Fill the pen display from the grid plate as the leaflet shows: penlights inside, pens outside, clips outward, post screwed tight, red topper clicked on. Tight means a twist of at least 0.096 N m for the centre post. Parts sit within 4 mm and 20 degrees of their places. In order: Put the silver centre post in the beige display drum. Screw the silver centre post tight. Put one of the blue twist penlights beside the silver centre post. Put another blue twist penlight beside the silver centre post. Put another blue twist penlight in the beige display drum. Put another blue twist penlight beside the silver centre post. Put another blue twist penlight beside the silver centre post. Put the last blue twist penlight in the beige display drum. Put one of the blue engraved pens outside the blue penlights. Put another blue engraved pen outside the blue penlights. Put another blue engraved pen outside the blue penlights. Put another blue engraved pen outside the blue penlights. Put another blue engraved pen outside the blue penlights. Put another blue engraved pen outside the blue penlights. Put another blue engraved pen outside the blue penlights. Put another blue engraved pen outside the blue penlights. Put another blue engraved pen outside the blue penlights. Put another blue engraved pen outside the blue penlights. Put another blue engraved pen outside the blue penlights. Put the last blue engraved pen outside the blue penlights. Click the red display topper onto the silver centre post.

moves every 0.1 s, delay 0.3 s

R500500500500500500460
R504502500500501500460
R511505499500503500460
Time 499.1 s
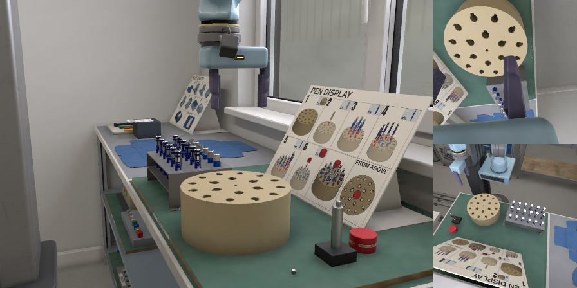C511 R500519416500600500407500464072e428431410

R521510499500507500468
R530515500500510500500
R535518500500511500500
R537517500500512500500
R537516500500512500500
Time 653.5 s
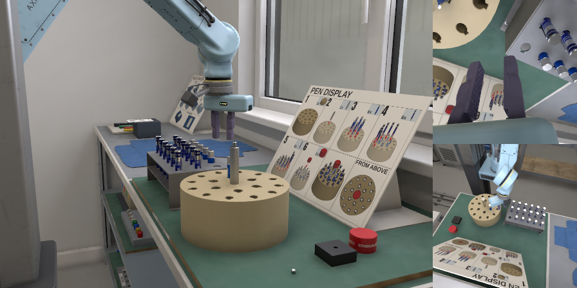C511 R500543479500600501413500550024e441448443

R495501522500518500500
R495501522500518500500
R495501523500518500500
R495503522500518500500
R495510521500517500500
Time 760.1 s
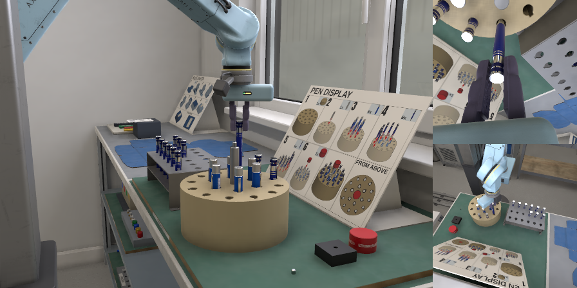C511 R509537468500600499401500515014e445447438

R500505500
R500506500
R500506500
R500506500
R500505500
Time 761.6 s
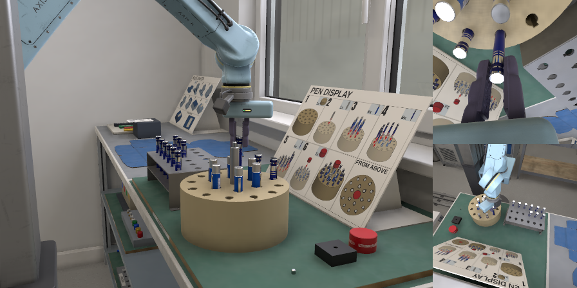C511 R509546468500600500401500515014e447450440

R500506500
R500505500
R500505500
R500505500
R501506500
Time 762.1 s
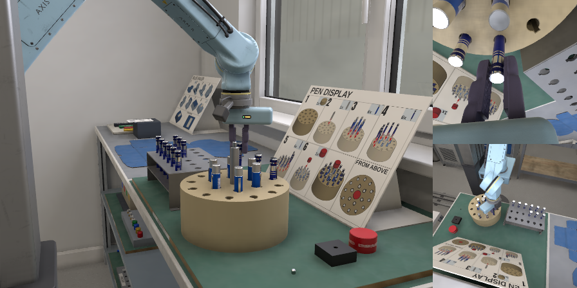C511 R509549468500600499401500515014e449451441

R501505500
R500505500
R500505500
R500504500
R500503500
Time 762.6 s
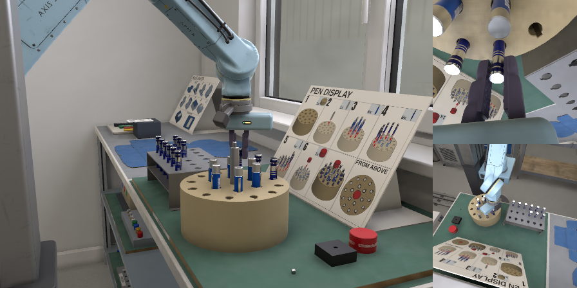C511 R510552468500600499401500515014e450452442

R500502500
R500502500
R500502500
R500500500
hold
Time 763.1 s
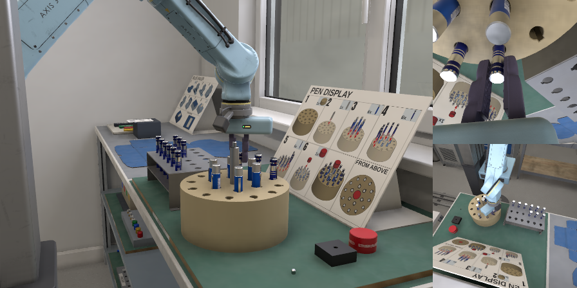C511 R509554468500600499401500515014e450453442

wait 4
R500500500500500500514
R500500500500500500509
hold
hold
hold
R499500500
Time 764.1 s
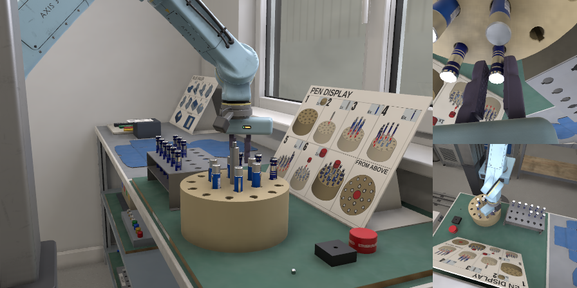C511 R509554468500600499401500515023e450453442

R498499500
hold
hold
hold
hold
hold
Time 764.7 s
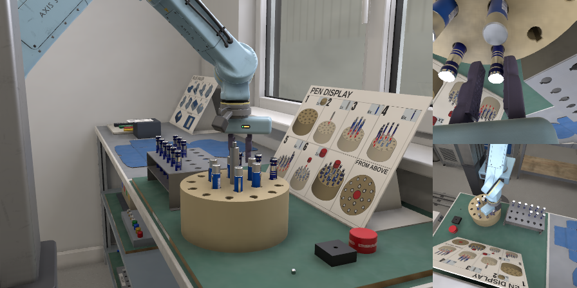C511 R509554468500600500401500515023e450453442

R500493500
R500485500
R498475503500502500500
R495471509500505500500
R488479518500510500500
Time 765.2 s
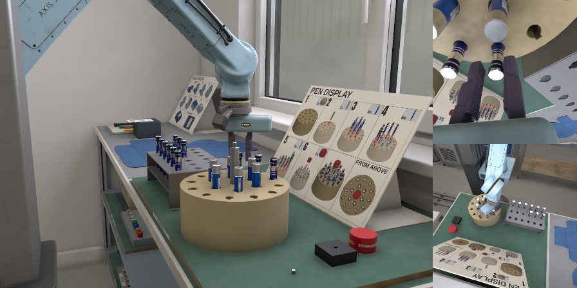C511 R509552468500600500401500515023e450452442

R483492524500515500500
R482498528500517500500
R482498528500517500500
R482498527500517500500
R481499527500517500500
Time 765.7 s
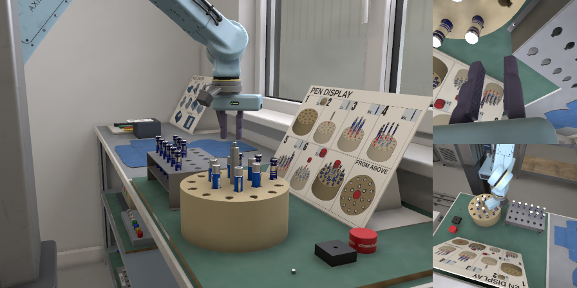C511 R503542476500600500405500532023e442449443

R480499528501517500500
R481498528501517500500
R482498527500517500500
R482498526500517500500
R481498527500517500500
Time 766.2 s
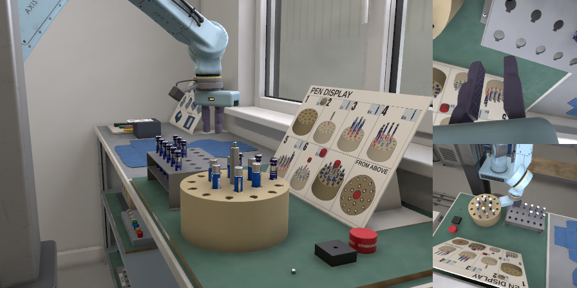C511 R493541492501600500421500561023e434450451

R481499527500516500500
R482499528500516501500
R482500527500517500500
R483508524500515500500
R486517521501512500500
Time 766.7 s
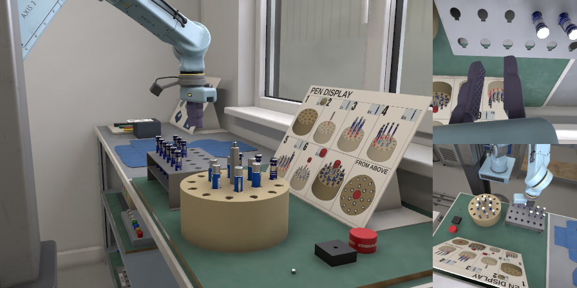C511 R483540506501600500444500583023e426453459

R492520513501508500500
R497516505
R500509500
hold
hold
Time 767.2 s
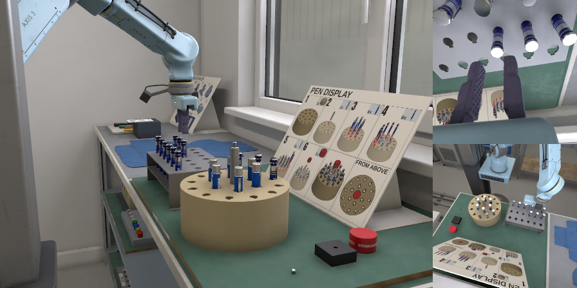C511 R476547517501600500464500593023e421459468

hold
R500503500
R500506501
R500509501
R500512500
R500513499499500501500
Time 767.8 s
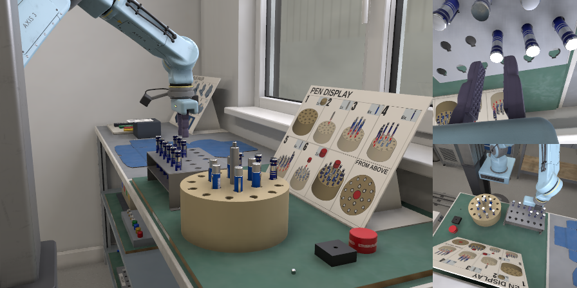C511 R476549517501600501464499593023e421460468

R501513499
R501510499500500500500
R500506498
R500502499
hold
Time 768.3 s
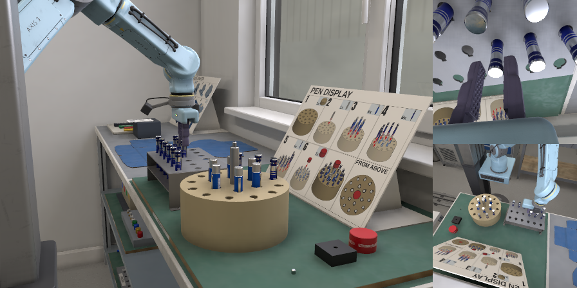C511 R476555517500600500464500593023e423463471

hold
hold
hold
R500500500500500500486
hold
